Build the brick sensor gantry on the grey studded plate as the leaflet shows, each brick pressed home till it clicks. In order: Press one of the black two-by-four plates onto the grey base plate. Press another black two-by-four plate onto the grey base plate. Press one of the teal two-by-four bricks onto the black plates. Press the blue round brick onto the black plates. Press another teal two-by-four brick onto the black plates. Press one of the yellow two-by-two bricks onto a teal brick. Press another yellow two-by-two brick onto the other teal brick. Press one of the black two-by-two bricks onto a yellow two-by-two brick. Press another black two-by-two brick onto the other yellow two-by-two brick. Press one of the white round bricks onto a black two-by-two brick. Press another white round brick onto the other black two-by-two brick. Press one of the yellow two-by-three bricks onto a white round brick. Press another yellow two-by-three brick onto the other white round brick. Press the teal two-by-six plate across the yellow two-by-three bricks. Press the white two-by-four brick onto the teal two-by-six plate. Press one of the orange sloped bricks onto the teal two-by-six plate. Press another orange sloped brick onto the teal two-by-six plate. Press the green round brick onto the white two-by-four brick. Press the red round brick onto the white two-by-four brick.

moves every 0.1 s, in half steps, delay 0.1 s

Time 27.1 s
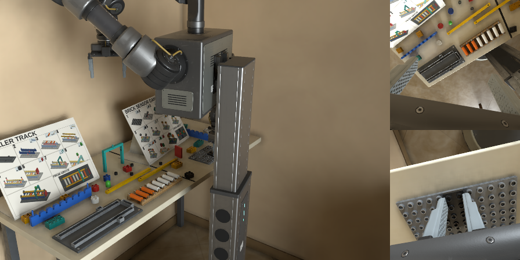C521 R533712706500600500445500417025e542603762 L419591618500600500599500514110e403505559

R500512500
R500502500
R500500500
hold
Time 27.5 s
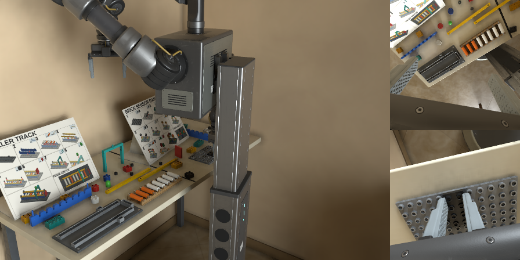C521 R533712706500600500445499417025e542603762 L419591619500600500599500514110e403506559

hold
hold
R500506500
R500514500
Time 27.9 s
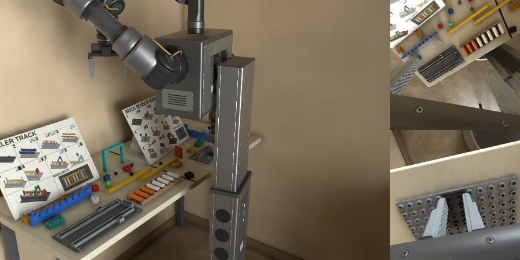C521 R533712706500600499445499417025e543603762 L419590619500600500599500514110e403505559

R500522500
R500528500
R500530500
R500528500
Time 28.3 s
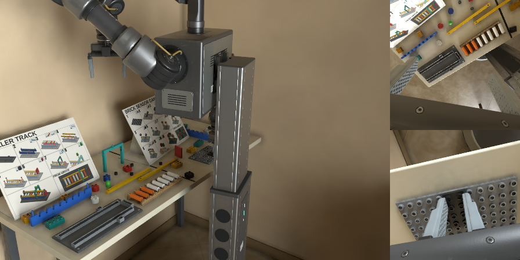C521 R533712706500600500445500417025e542603761 L419590618500600500599500514110e403505559

R500516500
R500504500
R500500500
hold
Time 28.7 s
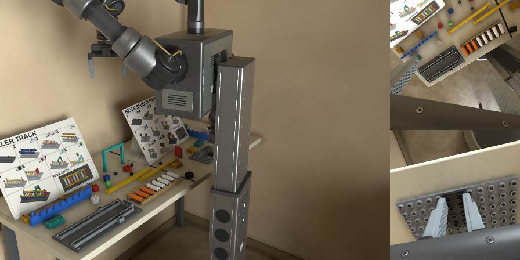C521 R533712706500600500445500417025e543603762 L419591619500600500599500514110e403506559

R500500500500500500500
hold
hold
hold
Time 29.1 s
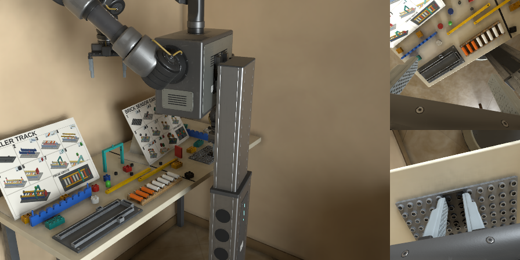C521 R533712706500600499445499417025e543603762 L419590619500600500599500514110e404505559

R500500500500500500515
hold
L500500500
hold
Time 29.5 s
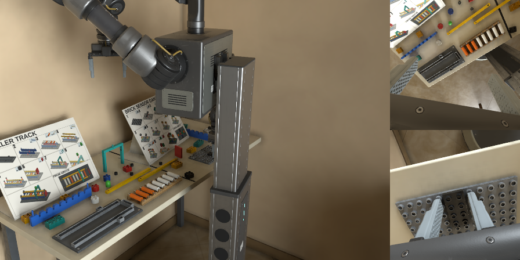C521 R532712706500600499445499417040e543603762 L419590619500600500599500514110e403505559

R499488504
R499462514
R494446538
R488448569500496500500
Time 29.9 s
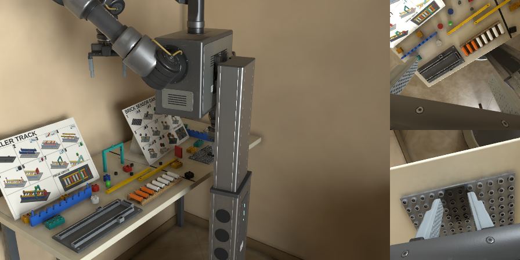C521 R532707708500600499445499417040e544600762 L419590619500600500599500514110e403505559

R485458595500494500500
R483464611500490500500
R485466615500488500500
R487470616500488500500
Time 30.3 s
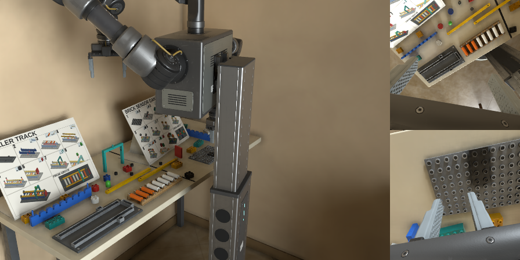C521 R529699727500600499449499414040e550582765 L419590619500600500599500514110e403505559

R488474618500488498500
R488476618500486498500
R492482619500486500500
R496488620502486500500
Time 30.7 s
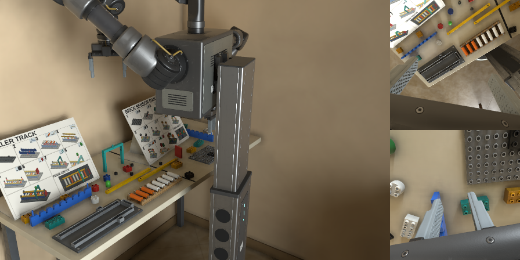C521 R527694750500600499457499410040e556571764 L419590619500600500599500514110e403505559

R502496621502486500500
R506504620502486500500
R510514619500486500500
R513522617500486500500
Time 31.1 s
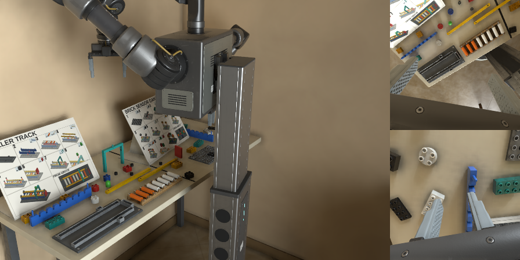C521 R527693774500600499466499406040e557569764 L419590619500600500599500514110e403505559

R515528617502486500500
R517532618502486500500
R516534610502488500500
R514534599502490498500e441560508
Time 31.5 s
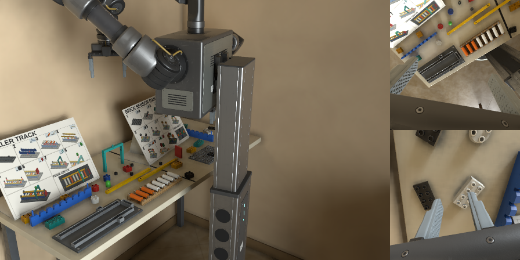C521 R530700799499600499476499403040e548579766 L419590619500600500599500514110e403505559

R513534576502494498500
R506532550
R504528521
hold
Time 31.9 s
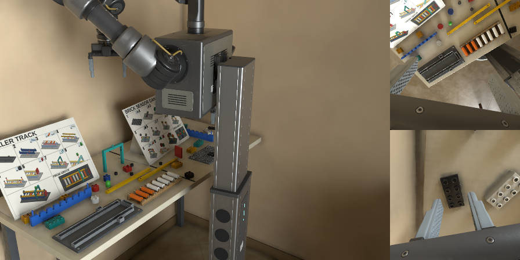C521 R532706810500600499479499402040e539589767 L419590619500600500599500514110e403505559

R502504500
hold
hold
R500518500
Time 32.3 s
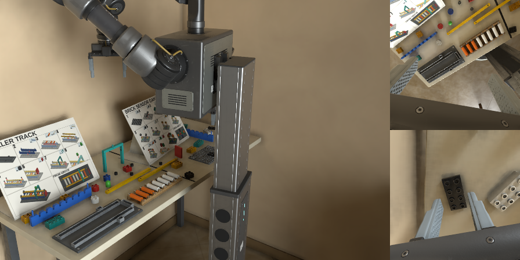C521 R532707810500600500479500402040e539590767 L419590619500600500599500514110e403505559

R498534502
R498538500
R500526500
hold
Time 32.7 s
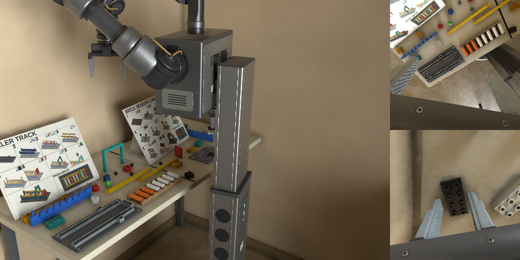C521 R532713811500600500479500402040e536596765 L419590619500600500599500514110e403505559

hold
hold
R500500500
hold
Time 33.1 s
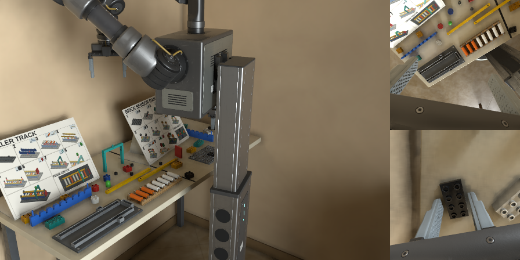C521 R532713810500600500479500402040e535596765 L419590619500600500599500514110e403505559

hold
R500500500500498500460
hold
R500498500500500500500
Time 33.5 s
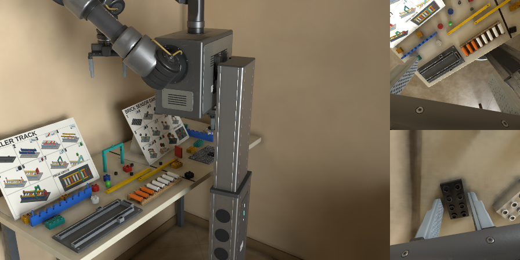C521 R532713811500600500479500402040e535597765 L419590619500600500599500514110e403505559

hold
hold
hold
R498484498
R497454495
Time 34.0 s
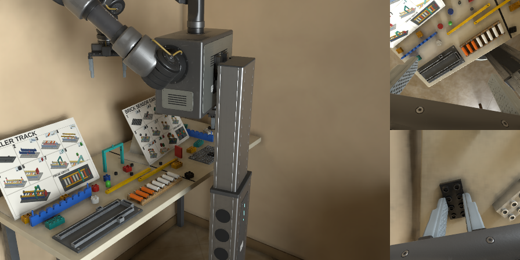C521 R532713811500600500479500402025e535597765 L419590619500600500599500514110e403505559

R486430481500502500500
R466422456500506500500
R447428432500510500500
R433438417498510500500
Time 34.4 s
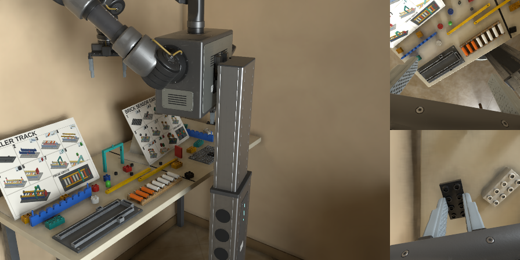C521 R529702807500600501477501403025e542584767 L419590619500600500599500514110e403505559

R427452407498510500500
R426468401498512500500
R429480398498514500500
R435492391498514502500
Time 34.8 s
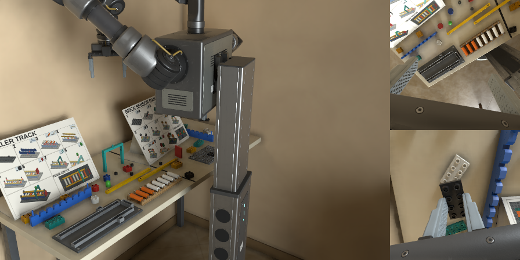C521 R514692787500600501469501405025e549575767 L419590619500600500599500514110e403505559

R444502386500514502500
R455510383500514500500
R468516379498512500500
R486520377498512500500
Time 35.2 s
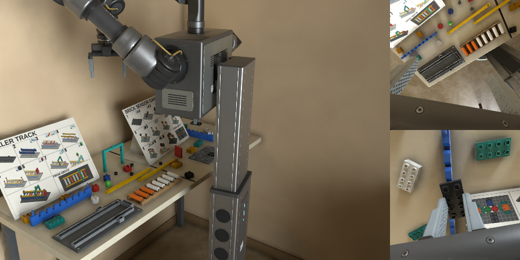C521 R504692768500600501461501408025e547577767 L419590619500600500599500514110e403505559

R505524378500514500500e475526503
R521526380500514500500
R532526382500512502500
R544530383498510500500
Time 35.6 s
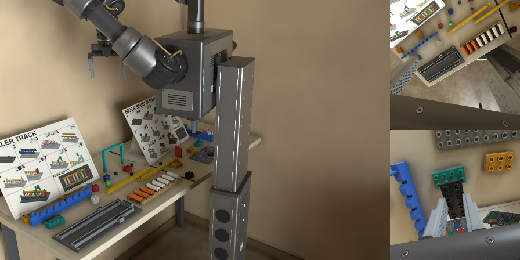C521 R504696744500600501453501412025e542582767 L419590619500600500599500514110e404505559

R548532394498510500500
R544534405500510500500
R538536426
R521538455500504502500
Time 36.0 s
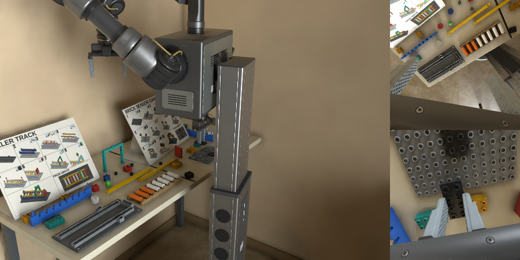C521 R514703721500600501446501416025e538594766 L419590619500600500599500514110e404505559

R509532484
R503518496
hold
hold
